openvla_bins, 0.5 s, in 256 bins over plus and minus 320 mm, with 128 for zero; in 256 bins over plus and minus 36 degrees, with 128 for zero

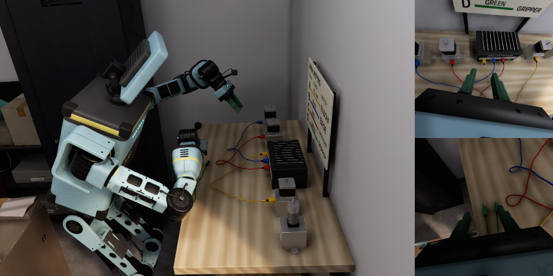R -43 66 1676, 16 33 93, 99 0 -17, 60. L 138 -135 1624, 64 75 17, -32 47 -82, 34. Base. Camera 938, -8 -87 -48

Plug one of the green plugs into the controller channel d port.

128 133 139 117 135 133 138 128 128 128 128 128 128 78 128 128 128
